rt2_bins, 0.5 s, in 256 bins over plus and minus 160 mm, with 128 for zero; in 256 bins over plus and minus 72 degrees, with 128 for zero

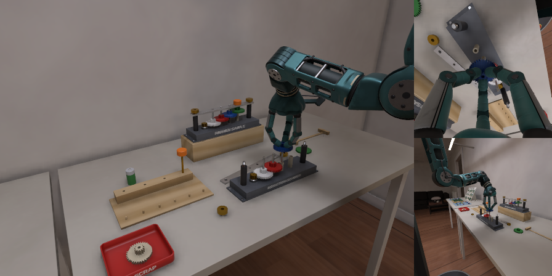R 406 32 921, 0 0 -100, -56 83 0, 10, tips 0 -13 151, 11 6 152, -12 7 153. Base. Camera -151 546 1257, 83 -39 -40, -44 -90 -3

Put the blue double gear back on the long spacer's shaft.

0 128 128 125 128 128 128 255 128 128 128 128 128 128 128 127 128 128 128 128
